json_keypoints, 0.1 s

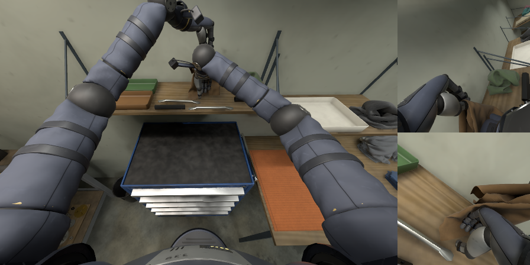R 679 -4 1302, 2 0 -100, 100 -3 2, 27, tips 15 27 124, 21 68 125, 4 69 125, -13 67 122, -28 69 109. L 715 -38 1472, 27 -28 -92, -65 66 -39, 0, tips 14 -41 125, 21 -52 126, 4 -51 126, -13 -47 121, -28 -49 109. Base. Head 0 49. Camera 128 0 1648, 66 0 -75, 0 -100 0
{"right": {"points": [675.9, -3.6, 1421.6, 655.6, -3.1, 1301.0, 702.1, -4.5, 1302.1], "thumb": [15.2, 27.0, 123.7], "index": [20.8, 68.1, 125.0], "middle": [4.0, 69.0, 125.1], "ring": [-12.6, 67.0, 121.9], "little": [-27.7, 69.2, 109.5]}, "left": {"points": [682.4, -5.2, 1582.8, 708.4, -31.6, 1468.3, 721.3, -44.8, 1476.0], "thumb": [14.0, -41.0, 125.2], "index": [21.5, -52.2, 126.2], "middle": [4.2, -51.4, 125.7], "ring": [-12.8, -46.9, 121.2], "little": [-27.9, -48.9, 109.3]}, "base": [0.0, 0.0, 0.000], "head": [0.001, 0.849]}

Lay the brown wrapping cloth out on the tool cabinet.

{"right": {"points": [680.2, 2.5, 1420.3, 660.7, 3.1, 1299.6, 707.8, 1.3, 1301.2], "thumb": [15.2, 25.5, 123.8], "index": [20.8, 68.0, 125.2], "middle": [4.0, 68.3, 125.8], "ring": [-12.6, 67.7, 121.8], "little": [-27.6, 69.9, 109.4]}, "left": {"points": [682.5, -5.8, 1582.9, 708.5, -32.2, 1468.3, 721.4, -45.4, 1476.0], "thumb": [17.7, -66.1, 114.6], "index": [19.5, -37.6, 120.3], "middle": [4.6, -44.5, 122.2], "ring": [-12.7, -47.6, 121.1], "little": [-27.8, -48.8, 109.3]}, "head": [0.001, 0.848]}
